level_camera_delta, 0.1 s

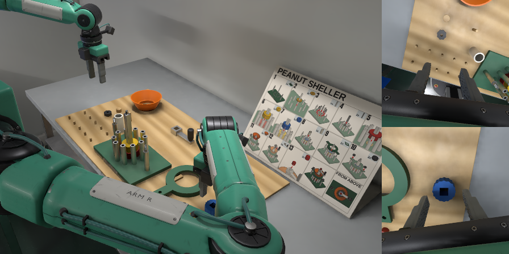R 68 661 682, 0 100 0, 80 0 -61, 59. L -322 533 1142, 0 100 -1, 75 -1 -66, 51. Camera 723, 1 54 84, 100 -1 0

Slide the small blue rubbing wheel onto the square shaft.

R499505500500500500500 L500500500
